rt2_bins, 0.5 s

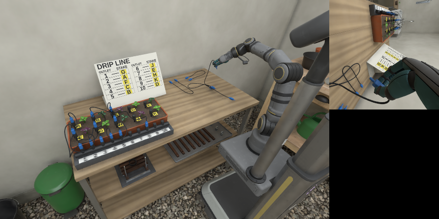R 528 9 1067, 67 7 -74, -7 100 3, 8, tips 13 29 105, 17 50 105, 4 50 105. Base. Camera -296 741 1544, 71 -32 -63, -41 -91 0

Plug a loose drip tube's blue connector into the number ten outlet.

0 130 128 138 129 116 128 255 128 128 128 128 128 128 128 128 128 128 128 128
